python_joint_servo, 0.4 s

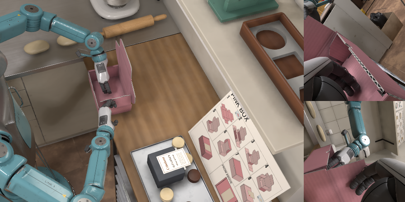R joints 68 51 -93 113 155 6 -116, 475 -53 1012, 57 41 -72, 6 85 53, 49, tips 15 15 124, 21 79 125, 4 78 125. L joints 69 41 -80 82 103 -54 -71, 502 148 928, 17 -3 -98, 11 99 -1, 36, tips 15 -21 124, 21 -72 125, 4 -73 125. Torso joints 381. Base. Camera 242 -851 2353, 25 50 -83, 93 -37 6
right.servo_j([1.194, 0.890, -1.630, 1.968, 2.698, 0.102, -2.020])
right.gripper.move(0.049)
right.move_thumb(0.015, 0.015, 0.124)
right.move_index(0.021, 0.079, 0.125)
right.move_middle(0.004, 0.078, 0.125)
left.servo_j([1.198, 0.709, -1.400, 1.428, 1.803, -0.941, -1.245])
left.gripper.move(0.036)
left.move_thumb(0.015, -0.021, 0.124)
left.move_index(0.021, -0.072, 0.125)
left.move_middle(0.004, -0.073, 0.125)
torso.move(0.381)
base.move(0.000, 0.000, 0.000)

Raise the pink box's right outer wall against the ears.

right.servo_j([1.291, 0.814, -1.660, 1.835, 2.676, -0.087, -1.803])
right.move_thumb(0.015, 0.014, 0.124)
right.move_middle(0.004, 0.079, 0.125)
left.servo_j([1.195, 0.703, -1.409, 1.421, 1.792, -0.938, -1.243])
left.gripper.move(0.039)
left.move_index(0.022, -0.077, 0.127)
left.move_middle(0.004, -0.072, 0.125)
